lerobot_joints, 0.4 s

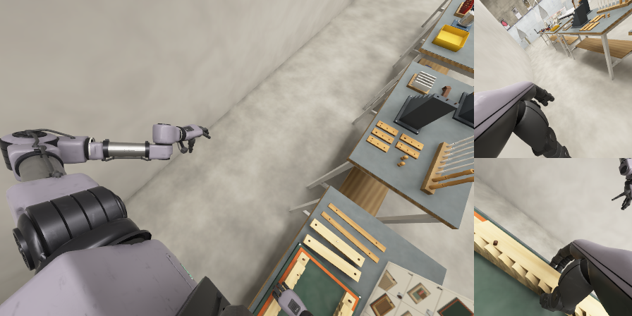R joints -35 27 100 64 -67 -103, 122 -312 27, 0 0 -100, -2 100 0, 45, tips 15 17 124, 23 77 126, 5 77 126, -14 77 121, -33 72 110. L joints -44 71 122 14 -35 59, 361 437 260, 0 0 -100, -100 0 0, 96, tips 15 12 123, 26 -105 124, 5 -106 125, -16 -106 122, -40 -102 103. Torso joints 743. Base. Camera 204 40 954, 30 27 -92, 67 -74 0
{"right_j1.pos": -35.2, "right_j2.pos": 26.8, "right_j3.pos": 100.3, "right_j4.pos": 64.5, "right_j5.pos": -67.5, "right_j6.pos": -103.1, "right_grip.pos": 47, "right_thumb_x.pos": 14.7, "right_thumb_y.pos": 16.9, "right_thumb_z.pos": 124.3, "right_index_x.pos": 23.2, "right_index_y.pos": 76.8, "right_index_z.pos": 125.6, "right_middle_x.pos": 5.0, "right_middle_y.pos": 77.1, "right_middle_z.pos": 125.5, "right_ring_x.pos": -13.5, "right_ring_y.pos": 77.4, "right_ring_z.pos": 121.3, "right_little_x.pos": -33.2, "right_little_y.pos": 71.6, "right_little_z.pos": 109.8, "left_j1.pos": -44.3, "left_j2.pos": 70.9, "left_j3.pos": 121.5, "left_j4.pos": 14.4, "left_j5.pos": -35.2, "left_j6.pos": 58.9, "left_grip.pos": 100, "left_thumb_x.pos": 15.0, "left_thumb_y.pos": 12.0, "left_thumb_z.pos": 123.1, "left_index_x.pos": 25.9, "left_index_y.pos": -105.4, "left_index_z.pos": 124.4, "left_middle_x.pos": 5.0, "left_middle_y.pos": -106.2, "left_middle_z.pos": 125.3, "left_ring_x.pos": -16.1, "left_ring_y.pos": -106.3, "left_ring_z.pos": 121.7, "left_little_x.pos": -39.7, "left_little_y.pos": -102.0, "left_little_z.pos": 103.2, "t1.pos": 742.8, "forward.pos": 0.0, "left.pos": 0.0, "turn_left.pos": 0.0}

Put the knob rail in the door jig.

{"right_j1.pos": -35.2, "right_j2.pos": 26.8, "right_j3.pos": 100.3, "right_j4.pos": 64.5, "right_j5.pos": -67.5, "right_j6.pos": -103.1, "right_grip.pos": 60, "right_thumb_x.pos": 14.5, "right_thumb_y.pos": 10.3, "right_thumb_z.pos": 124.3, "right_index_x.pos": 24.1, "right_index_y.pos": 83.1, "right_index_z.pos": 125.6, "right_middle_x.pos": 5.0, "right_middle_y.pos": 82.6, "right_middle_z.pos": 125.6, "right_ring_x.pos": -13.9, "right_ring_y.pos": 83.3, "right_ring_z.pos": 121.3, "right_little_x.pos": -35.2, "right_little_y.pos": 83.6, "right_little_z.pos": 109.8, "left_j1.pos": -44.3, "left_j2.pos": 71.0, "left_j3.pos": 121.5, "left_j4.pos": 14.4, "left_j5.pos": -35.2, "left_j6.pos": 58.9, "left_grip.pos": 100, "left_thumb_x.pos": 15.0, "left_thumb_y.pos": 11.9, "left_thumb_z.pos": 123.1, "left_index_x.pos": 25.9, "left_index_y.pos": -105.4, "left_index_z.pos": 124.4, "left_middle_x.pos": 5.0, "left_middle_y.pos": -106.2, "left_middle_z.pos": 125.3, "left_ring_x.pos": -16.1, "left_ring_y.pos": -106.3, "left_ring_z.pos": 121.7, "left_little_x.pos": -39.7, "left_little_y.pos": -102.0, "left_little_z.pos": 103.2, "t1.pos": 742.8, "forward.pos": -0.2, "left.pos": -0.2, "turn_left.pos": 0.0}
